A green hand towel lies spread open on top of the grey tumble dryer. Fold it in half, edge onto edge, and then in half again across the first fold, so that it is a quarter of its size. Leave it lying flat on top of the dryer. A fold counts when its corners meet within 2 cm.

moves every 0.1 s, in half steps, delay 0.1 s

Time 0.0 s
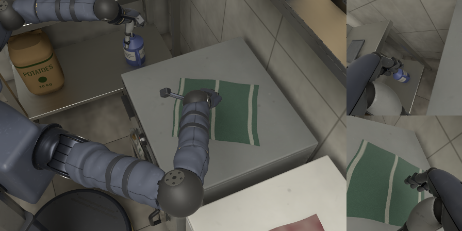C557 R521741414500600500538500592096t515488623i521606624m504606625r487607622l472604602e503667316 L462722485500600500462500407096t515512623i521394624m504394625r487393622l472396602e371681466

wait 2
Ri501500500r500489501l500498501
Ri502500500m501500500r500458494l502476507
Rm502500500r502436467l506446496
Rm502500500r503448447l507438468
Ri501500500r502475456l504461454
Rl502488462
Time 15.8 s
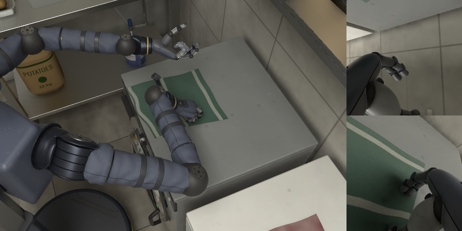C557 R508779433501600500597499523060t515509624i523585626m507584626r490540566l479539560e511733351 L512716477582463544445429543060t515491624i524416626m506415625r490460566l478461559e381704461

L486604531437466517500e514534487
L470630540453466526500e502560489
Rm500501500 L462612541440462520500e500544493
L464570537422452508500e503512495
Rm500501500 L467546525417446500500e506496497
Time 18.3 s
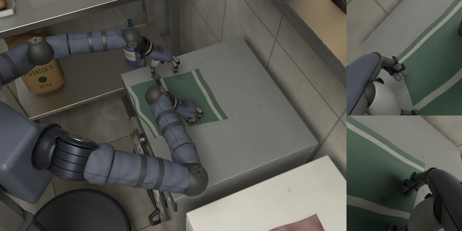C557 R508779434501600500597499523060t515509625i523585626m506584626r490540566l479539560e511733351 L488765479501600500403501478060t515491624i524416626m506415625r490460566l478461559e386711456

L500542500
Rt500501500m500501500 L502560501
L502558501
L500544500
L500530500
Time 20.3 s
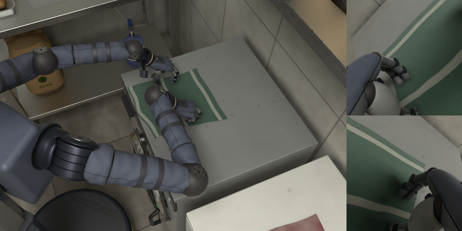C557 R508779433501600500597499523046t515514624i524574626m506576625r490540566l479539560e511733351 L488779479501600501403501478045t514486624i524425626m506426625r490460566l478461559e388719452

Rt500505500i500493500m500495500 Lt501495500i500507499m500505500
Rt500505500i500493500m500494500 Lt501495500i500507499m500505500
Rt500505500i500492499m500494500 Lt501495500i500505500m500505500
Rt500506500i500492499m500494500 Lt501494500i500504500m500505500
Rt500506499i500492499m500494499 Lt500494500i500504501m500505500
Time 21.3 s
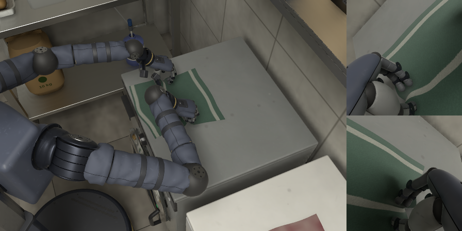C557 R508779433501600500597499523022t515523625i524557626m506562626r490540566l479539560e511733351 L488779479501600501403501478023t514477625i524438626m506439626r490460566l478461559e388719452

Rt500509499i500493499m500494499 Lt500493499i499507499m500506499
Rt500509499i499494498m500494499 Lt500493499i500506499m500506499
Ri499495499m500494500 Lt500494500i500506500m500505500
Rt500508500m500494500 Lt500494500i500506500m500505500
Rt500502500m500494500 Lt500498500i499507499m500506500
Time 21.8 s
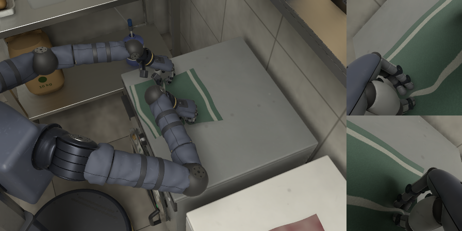C557 R508779433501600500597499523007t515530625i524548625m507554626r490540566l479539560e511733351 L488779479501600501403501478008t515469625i524445626m506447626r490460566l478461559e388719452

Rt500504499i500499500 Lt500495499i499504499m500502499
Rt501512497i499497499m499495498r500500499l500500499 Lt500488497i498506498m500505498r500500499
Rt501518495i498494498m499493496r500500497l500500497 Lt501481495i498508497m499507496r500500497l501500497
Rt502522493i498493497m499491495l501500497 Lt501480494i498508497m499507496
Rr500500497 Lt501483494i499505498m499507496r500500497
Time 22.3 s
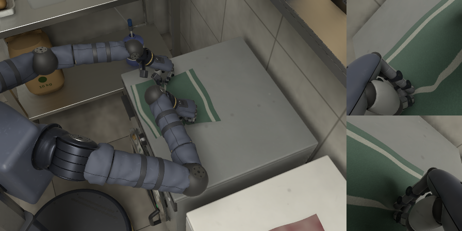C557 R508779434501600500597499523000t515533625i524546624m506550626r490540565l479539559e511733352 L488779479501600501403501478000t515464624i523454624m506452625r490460565l479461559e388719452

Ri497493497r500500497l501501497 Li498505498m499508496r500500497l501499497
L500500500
Rr500500497 L500494500r500500497
Rr500500497l500500498 L502486501r500500497l500500498
Rl500500498 L502478501l500500498
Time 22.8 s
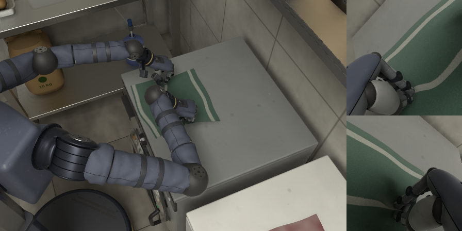C557 R508779434501600500597499523000t515533625i524546624m508549626r490540561l479540555e511733351 L488779479501600500403501478000t515462624i522454624m505452625r490460561l479460554e388719453

Rr500501497l500500498 L500478500r500499497l500500498
Rl500501498 Lt502486495l500499498
L499498502
Rr499501499 Lr499499499
Rl500501499 Li499504498m500502498l500499500
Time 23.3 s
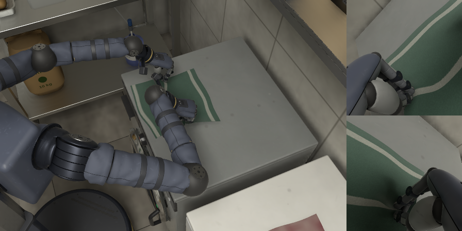C557 R508779434501600500597499523000t515533625i523546624m508549625r490541557l479541552e511733352 L488775479501600500403501478000t515460624i523453625m505455624r490459557l479459551e387717454

Rr499501499 L500498500t501489496i500499500m500499499
Rr500502499 L500492500t500504500i502489502m501485502r500500502l500501501e500488504
L500488500t500523501i503472502m501473503r500501506l501502505
L500488500t500530501i502468501m501464502r500501505l501503506
L500492500t500526501i501473499m500476500l500501507
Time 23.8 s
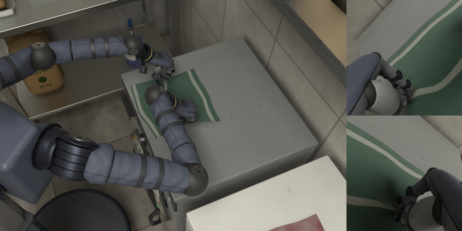C557 R508779434501600500597499523000t515533625i523546624m508549625r490543556l478542551e511733351 L488774479501600501403501478006t515465624i524444627m506442625r490459559l478460553e387715455

Li499484498m500486499r500500502l500500504
Lr500500502l500500502
Lr500500502
Lr500500502
Lr500500502
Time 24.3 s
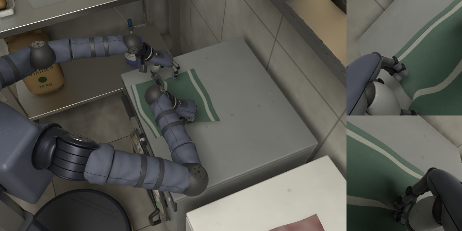C557 R508779434501600500597499523000t515533625i523546624m508549625r490543556l478542551e511733351 L487772479501600500403501478060t515491625i524416626m506416625r490459564l478461559e387715455

hold
hold
hold
hold
hold
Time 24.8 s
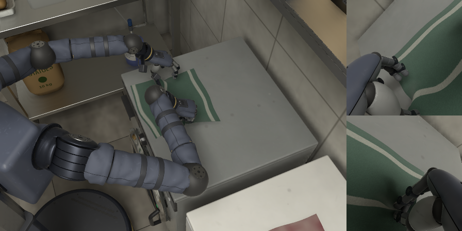C557 R508779434501600500597499523000t515533625i523546624m508549625r490543556l478542551e511733351 L487772479501600500403501478060t515491625i524416625m506416625r490459566l478461559e387715455

hold
hold
hold
L502514497500506500500
L502528492500512500500
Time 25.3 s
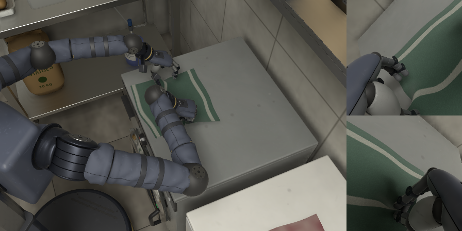C557 R508779434501600500597499523000t515533625i523546624m508549625r490543556l478542551e511733351 L488772479501600500403501478060t515491625i524416625m506416625r490459566l478461559e387715455

L501532494
L500524500500504500500
L501518503
L502512501
hold
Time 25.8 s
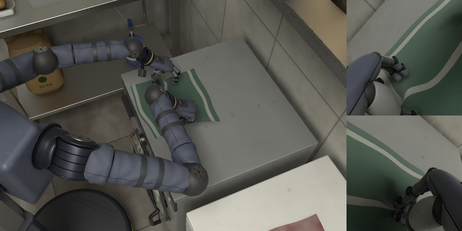C557 R508779434501600500597499523000t515533625i523546624m508549625r490543556l478542551e511733351 L488779478501600500401501484060t515491625i524416625m506416625r490459566l478461559e389719452

hold
Lt500497500i500504500m500504500
Lt500496500i500505500m500505500
hold
Lt500496500i500505500m500505500
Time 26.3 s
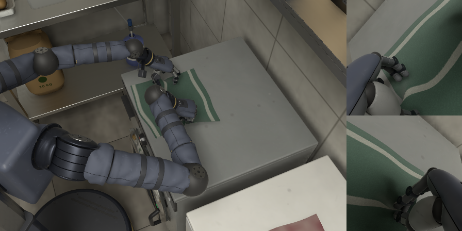C557 R508779434501600500597499523000t515533625i523546624m508549626r490543556l478542551e511733351 L488779478501600500401501484057t515490625i524419625m506418625r490459566l478461559e389719452

Lt501496500i500505500m500505500
Li500505500m500505500
Lt501496500i500505500m500505500
Lt500495500i500506500m500505500
Li500506500m500505500
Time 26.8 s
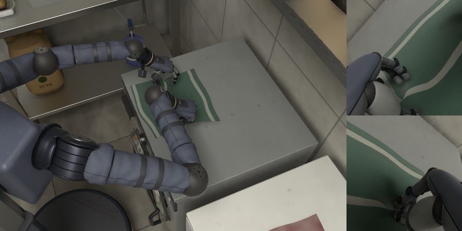C557 R508779434501600500597499523000t515533625i523546624m508549626r490543556l478542551e511733351 L488779478501600500401501484048t515488625i524426626m506425625r490459566l478461559e389719452

Lt500495500i500506500m500505500
Lt500494500i500506500m500505500
Li500506500m500505500
Lt500494500i499506500m500505500
Lt500493500i499507500m500505500
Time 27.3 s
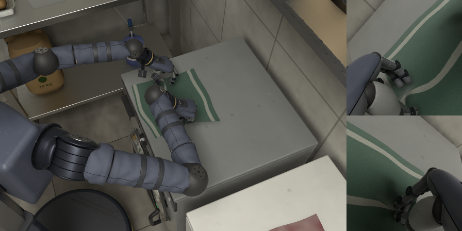C557 R508779434501600500597499523000t515533625i523546624m508549626r490543556l478542551e511733351 L488779478501600500401501484038t515485625i524433626m506431625r490459566l478461559e389719452

Lt500493500i500507500m500505500
Lt501492499i500508499m500505500
Lt500492499i500508499m500505500
Lt500492499i499508499m500505500
Lt500493500i499507500m500505500
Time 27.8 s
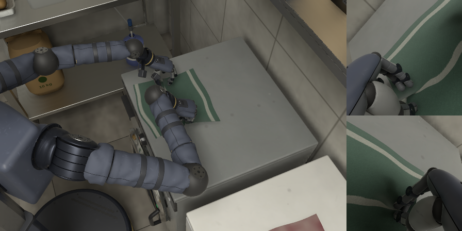C557 R508779434501600500597499523000t515533625i523546624m508549626r490543556l478542551e511733351 L488779478501600500401501484023t515478625i524442626m506439626r490459566l478461559e389719452

Lt500494500i500507500m500506500
Lt500493500i500507499m500506500
Lt500492499i500507498m500506499
Lt500496499m500507499
Lm500506499
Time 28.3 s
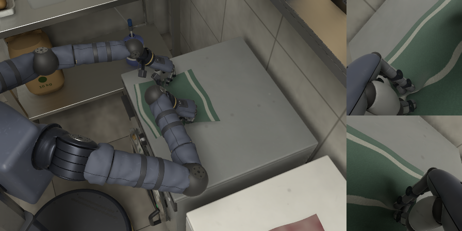C557 R508779434501600500597499523000t515533625i523546624m508549626r490543556l478542551e511733351 L488779478501600500401501484011t515474625i525450626m506445626r490459566l478461559e389719452

Li499502499m500506499
Lt500492499i498504499m500501499
Lt501485497i498506498m499503498r500500499l500499499
Lt502479495i497508497m499506496r500500497l501500497
Lt502478494m499508496l501499497
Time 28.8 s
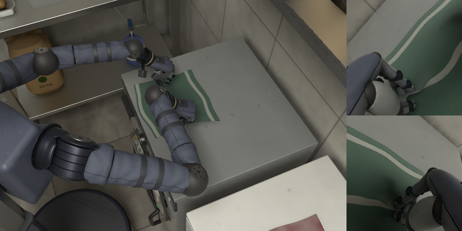C557 R508779434501600500597499523000t515533625i523546624m508549626r490543556l478542551e511733351 L488779478501600500401501484009t515474625i524452625m506449625r490459565l478461559e389719452

Lr500500497
Lr500500497l501499498
Ll500500498
Lt502484495r500500497l500500498
Ll500500498
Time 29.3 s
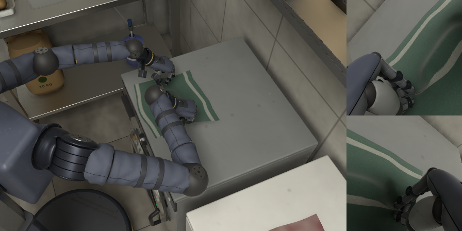C557 R508779434501600500597499523000t515533625i523546624m508549626r490543556l478542551e511733352 L488779478501600500401501484000t515467624i524454624m506451624r490459561l479460555e389719452

Lm500506497r500499497l500499498
Ll500499498
Li497507497r500499498l500499498
Lr500499498
Ll500499499
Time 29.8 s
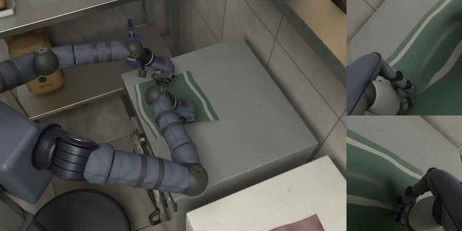C557 R508779434501600500597499523000t515533625i523546624m508549625r490543556l478542551e511733352 L488779478501600500401501484000t515467624i523453624m507451624r490459557l478459552e389719452

Lr500499499
hold
hold
hold
Lr499499500
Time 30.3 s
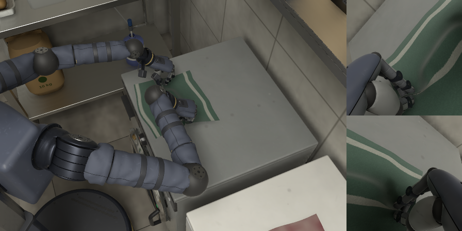C557 R508779434501600500597499523000t515533625i523546624m508549625r490543556l478542551e511733352 L488779478501600500401501484000t515467624i523453625m507451624r490458556l478458551e389719452

hold
hold
hold
hold
hold
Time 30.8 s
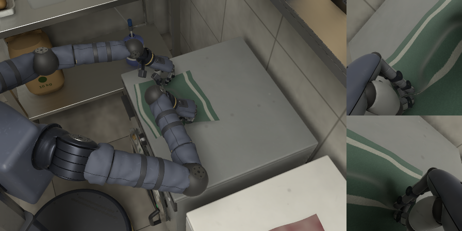C557 R508779434501600500597499523000t515533625i523546624m508549625r490543556l478542551e511733352 L488779478501600500401501484000t515467624i523453625m507451624r490457556l478458551e389719452

hold
hold
hold
hold
hold
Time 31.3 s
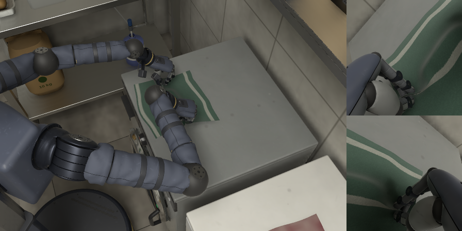C557 R508779434501600500597499523000t515533625i523546624m508549625r490543556l478542551e511733352 L488779478501600500401501484000t515467624i523453625m507451624r489457556l478458551e389719452

R500490496500494496500 L498492503500492496500
R501472494502488492500 L494474506501484491500
R501446498503484490500t502519494 L488446509502480489500
R501422503504480489500 L482422511502476489500t502485496i498507497e454452547
R502406513504474489500 L474408513504470489500t502486496
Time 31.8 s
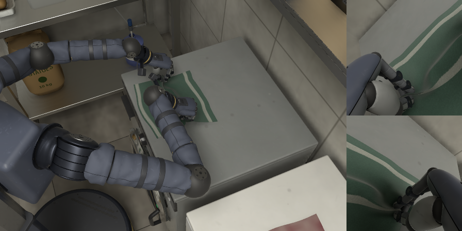C557 R509773433506600502595494530000t515534625i523547625m507548625r490543556l478542551e513730349 L487773479506600502404506474000t514467624i523453625m507451625r489457556l478458551e383717458

R503402523504468489500 L465402517503462490500
R506404541504458493500 L450404522501452494500
R507410560501446498500 L438410527501442498500
R504422588500438500500i498493497 L424424527499436502500
R498438615500430500500 L413438526499430502500e471448513
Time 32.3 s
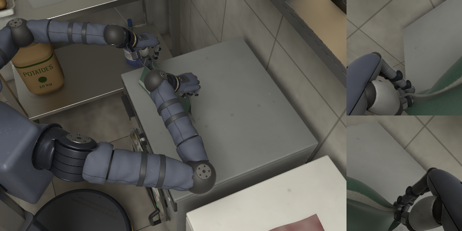C557 R510748442511599508577486562000t515534625i524547625m507548625r490543556l478542551e516721349 L476748484512599509422515439000t514466624i523453625m507451625r489457556l478458551e370700469

R489458637500424500500 L411458522499424502500e480456507
R482476649502422501500 L415476520499422502500e493470500
R473490653502422501500 L425492514498422503500
R465498648502426501500 L437500509498424503500
R460504632503436499500 L452504507498434503500
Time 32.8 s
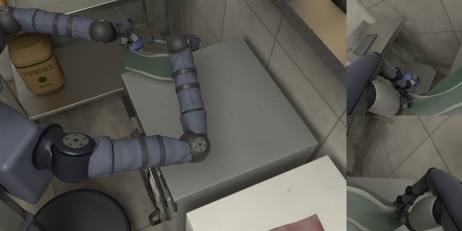C557 R506737479503599512519488597000t515535625i525547625m507548625r490543556l478542551e512723376 L453737490504599514480515403000t514466624i523453625m507451625r489457556l478458551e365691470

R461506607503448499500 L466506506498446503500
R471506569503466499500 L480506502499464502500
R482504536503482499500 L489504498499480502500
R493504512502492501500
L499500497501498503500
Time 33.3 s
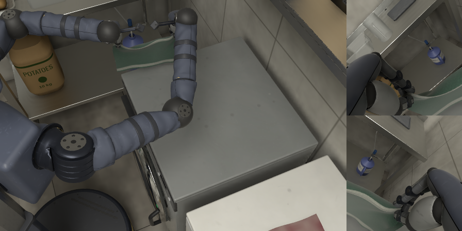C557 R498738503497599513478487597000t515535625i525547625m507548625r490543556l478542551e501719400 L444738492498599513522514403000t514466624i523453625m507451625r489457556l478458551e370693468

hold
R499500502 L500500500
hold
hold
hold
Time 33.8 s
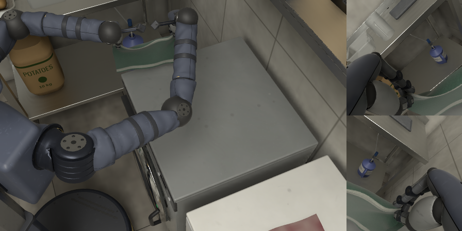C557 R498738504497599514477486596000t515535625i525547625m507548625r490543556l478542551e500720400 L444738491497599514523514404000t514466624i523453625m507451625r489457556l478458551e371693468

hold
hold
R498500499
hold
hold
